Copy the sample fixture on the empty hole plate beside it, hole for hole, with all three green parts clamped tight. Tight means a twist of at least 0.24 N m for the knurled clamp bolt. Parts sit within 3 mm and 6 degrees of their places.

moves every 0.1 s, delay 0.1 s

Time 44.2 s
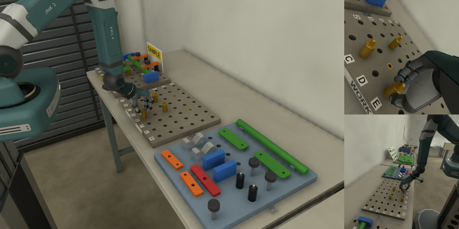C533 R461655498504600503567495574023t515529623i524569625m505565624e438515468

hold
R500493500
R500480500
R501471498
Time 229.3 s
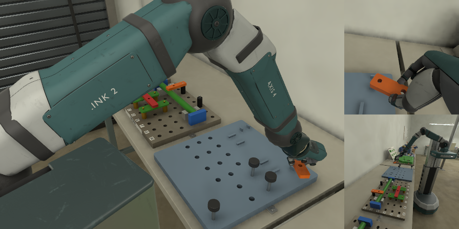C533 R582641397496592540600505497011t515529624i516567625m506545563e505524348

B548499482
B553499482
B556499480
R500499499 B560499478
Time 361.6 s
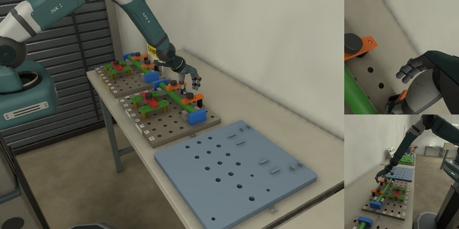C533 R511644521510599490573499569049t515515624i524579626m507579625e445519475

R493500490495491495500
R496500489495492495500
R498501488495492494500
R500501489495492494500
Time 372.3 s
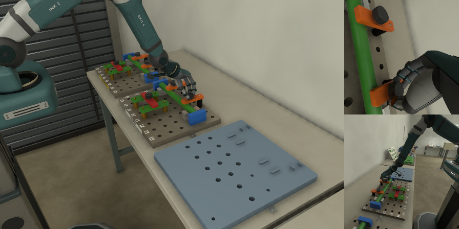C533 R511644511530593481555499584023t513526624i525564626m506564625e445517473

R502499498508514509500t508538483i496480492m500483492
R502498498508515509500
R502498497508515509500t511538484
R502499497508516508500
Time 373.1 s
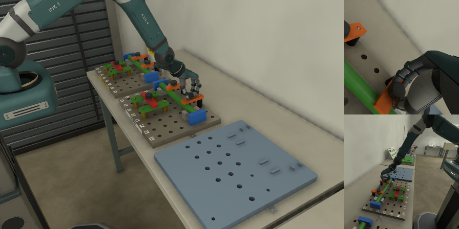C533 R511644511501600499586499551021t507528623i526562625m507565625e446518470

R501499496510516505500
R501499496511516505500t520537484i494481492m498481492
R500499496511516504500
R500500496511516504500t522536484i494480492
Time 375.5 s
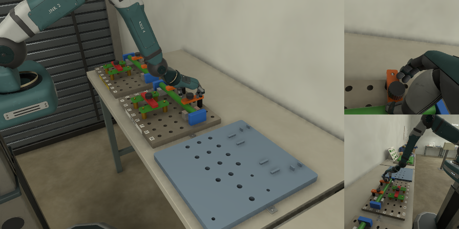C533 R511644509503590544600500495049t514514624i524578625m507579625e448519468

R500500501499499500500t501502500
R500499501495495500500t501501500
R500499502491491499500
R501499503489488498500
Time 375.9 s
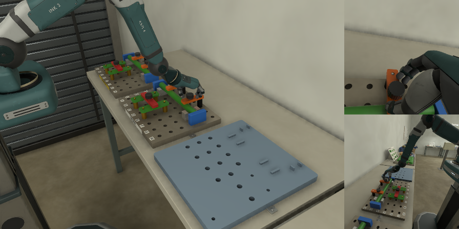C533 R511644510501592540600499499046t515516624i524577625m507578625e448518468

R501500503488486498500
R501499502488486499500
R500499502488486499500
R500499502488485498500
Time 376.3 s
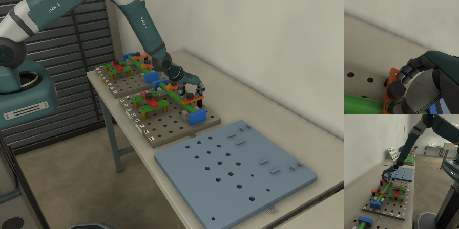C533 R512644510497597523598498519046t515516624i523577625m507577625e447518469

R500500503489485498500
R499500503489485497500
R499500502490485496500
R499499502490485495500
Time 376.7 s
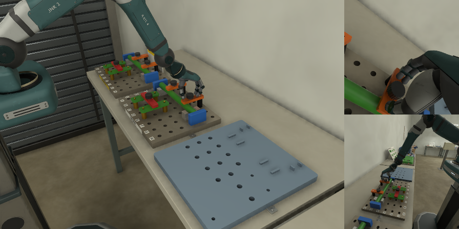C533 R511644510498600506592499540046t515516624i523577625m507577625e447517469

R499499502491485494500
R499500502491485494500
R499500502491485494500
R499500502491485494500
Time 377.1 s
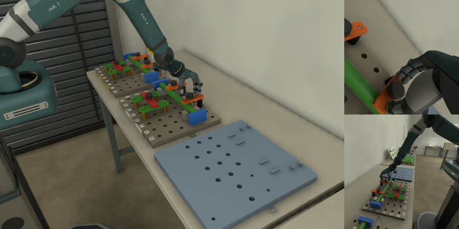C533 R511644510507600493580499559046t515516624i523577625m507577625e446517470

R498500501491485492500
R498501501492485491500
R497501501492486491500
R498501501492486491500
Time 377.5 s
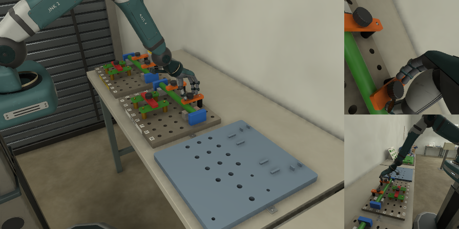C533 R511644511521597484565498576046t515516624i523577625m507577625e445517471

R498500501493486491500
R498501501493488491500
R498500501494490492500
R499500500496494496500
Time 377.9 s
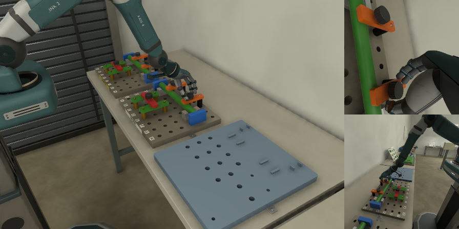C533 R511644511537591480550499587046t515516624i523577625m507577625e445517473

R499500500
R500500500500500500500
hold
Rt500505500i500495500m500495500
hold
Ri500495500m500495500
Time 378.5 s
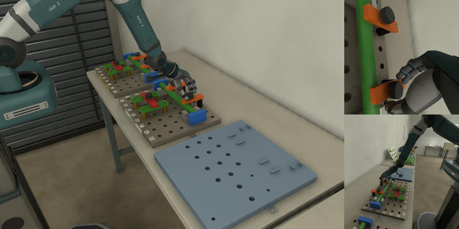C533 R511644511539590479547500588044t515517624i523576625m507576625e445517473

Rt500504500i500495500m500495500
Ri500495500m500495500
Rt500504500i500495500m500495500
Rt500504500i500495500m500495500
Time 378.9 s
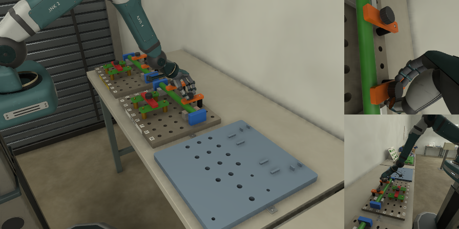C533 R511644511539590479547500588031t515523624i523568625m507569625e445517473

Rt500504500i500498500m500495500
R500500500501501501500t500501500i500499500m500499500
R501500499503505504500t501515496i499492498m499493497
R502500499505509507500t503529490i498485495m499487494
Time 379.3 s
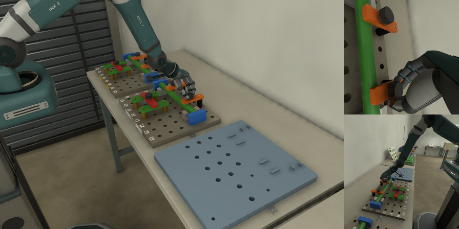C533 R511644511537591480549500587026t515525624i524567626m507566626e445517473

R502499499507512509500t504537484i498481493m499482491
R503499499507514510500t505536485
R503499498508515510500t507537485i497481494m499481492
R502499498508515509500t508537484i496482494
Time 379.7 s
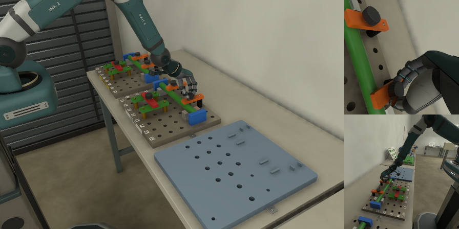C533 R511644511522596483563499578023t512526624i525564625m507565624e445517472

R502499497508515508500i496483494
R502499497508516508500
R502499496509516508500t513537484
R502499496509516507500
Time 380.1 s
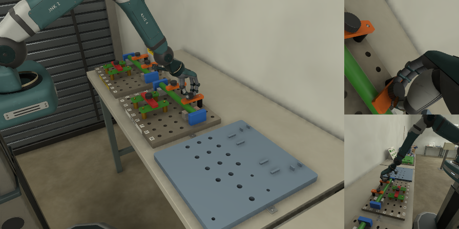C533 R511644511508599491578499562022t508527623i524563625m508565625e446517471

R502499496509516506500t516537484i497483493m497481492
R501500496510516506500
R501500496510517505500t519536484
R501499496511516505500
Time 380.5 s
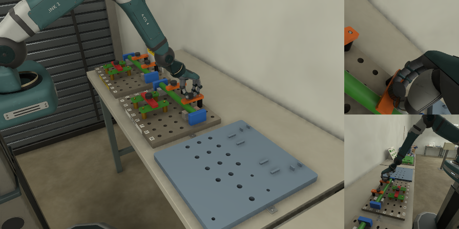C533 R511644511499600504590499543020t505529623i525563625m506565625e446518470

R501499496511516504500t522535485i495482493
R501500496511516503500
R500500496512516503500t525534485i495481492
R500501496513516502500
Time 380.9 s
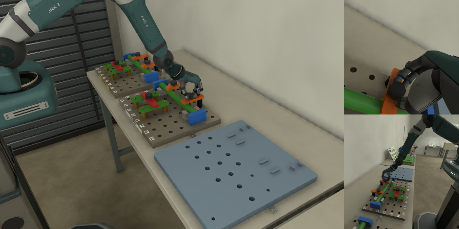C533 R512644510496598520597499522019t504530622i524564625m505564625e447518469

R499501497513516501500t526534484
R499501498513514501500
R499501498511513501500t526533485i496477491
R500501499509510501500
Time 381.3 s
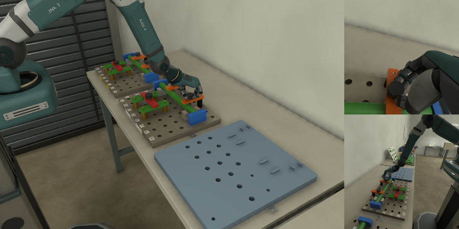C533 R511644509500593537600499502017t505532621i523566626m505563625e448518468

R500501501506506500500
hold
hold
Rt518522492i498482494m500487494
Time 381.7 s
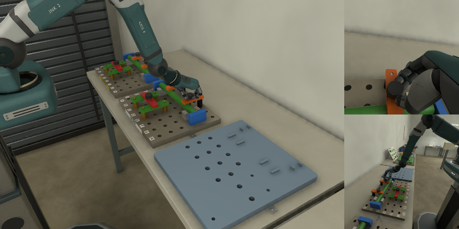C533 R511644509502590543600500495017t505533621i522567626m505563625e448519468

Rt506506499i500495499m500496499
R500500502t500499500i500501500m500501500
R500500502t501496500i499503500m500503500
Rt502494501i499505500m500505500
Rt508484502i500512499m501513500
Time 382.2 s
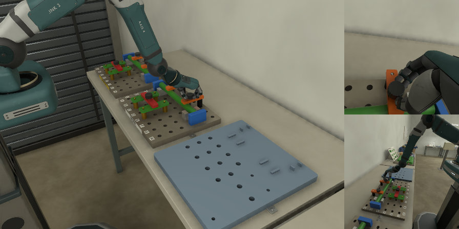C533 R511644509502590544600500495023t504530621i522570626m505566625e448518468

Rt510483502i501509499m501514499
R501500499t508490502i501504500m501508500
Rt504498501i501499500m501501500
hold
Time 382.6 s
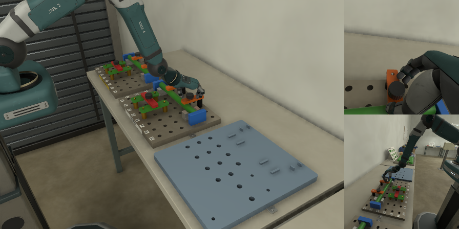C533 R511644509503590544600500495050t514514624i523579625m506579625e448519468

R500496500m500498500
R500485501
R499475502499499500500
R498474504498497499500
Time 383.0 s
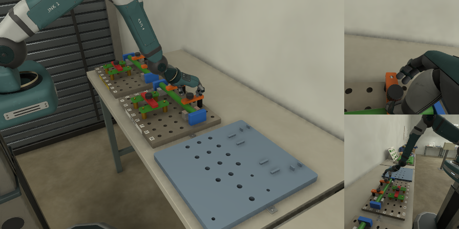C533 R511640510503590544600500495047t514516624i523577625m506577625e447517468

R497479506496494498500
R496487509494492497500
R495494511493489497500
R493498513492487496500
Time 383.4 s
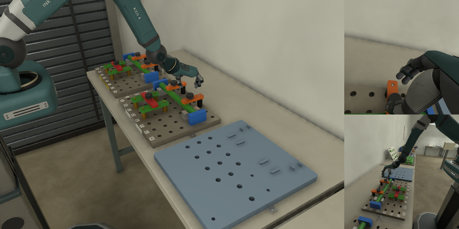C533 R510633512502592538600496504047t514516624i523577625m506577625e443510467

R493498515491486495500
R493498516491485494500
R493499516491485494500
R493499516490485494500
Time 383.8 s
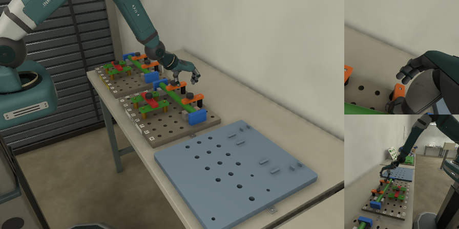C533 R507632518503597526596491526047t514516624i523577625m506577625e441509469

R492499516490485495500
R492499516491485494500
R492499515491485494500
R492499515491485494500
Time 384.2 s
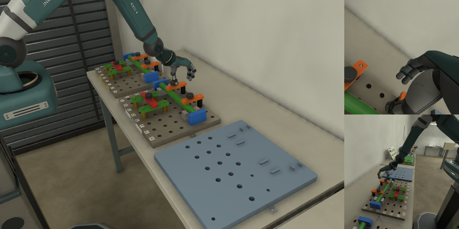C533 R504632523507599513587488547047t514516624i523577625m506577625e439509473

R492499515491485494500
R492499516492485494500
R491499516492485493500
R491500515492485493500
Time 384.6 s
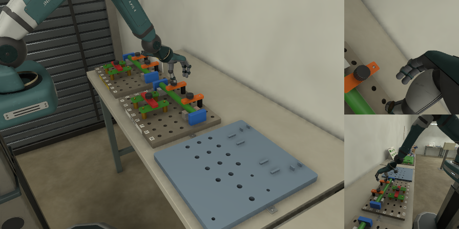C533 R501632529514599503573488567047t514516624i523577625m506577625e437510476

R492500515491485493500
R492499515491485494500
R491499515492485493500
R491500515492485493500
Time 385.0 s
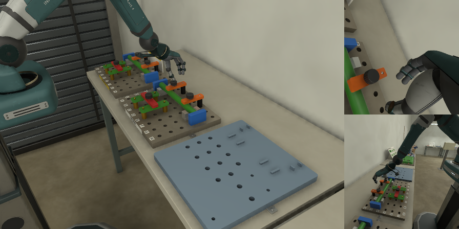C533 R498632535524597494556491583047t514516624i523577625m506577625e435510479

R491500515492485493500
R492500514492486493500
R492500513493487493500
R493503511494489494500
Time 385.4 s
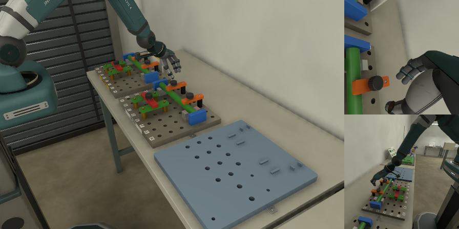C533 R495631540536593490536496593047t514516624i523577625m506577625e432510482

R495509509496491496500
R496519506497494497500
R498527504498496498500
R499527502
